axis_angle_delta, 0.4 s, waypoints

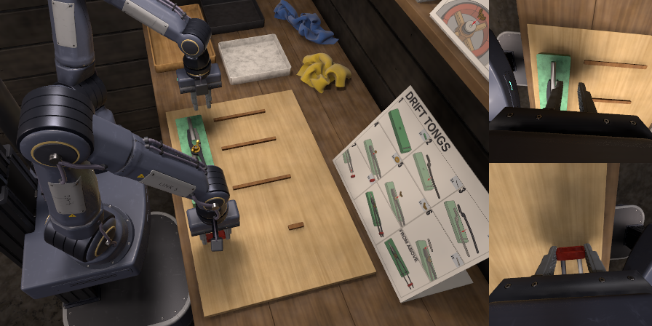R 335 -225 48, 0 0 -100, -100 0 0, 46. L 378 146 123, 0 0 -100, 100 0 0, 25. Base. Camera 295 -640 927, 15 56 -81, 97 -25 1

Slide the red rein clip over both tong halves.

right position: 0.1 0.7 0.0; rotation: -0.74 0.63 0.25 0.1; gripper: 3.6
left position: 0.0 0.0 0.0
base: 0.0 0.0 0.0
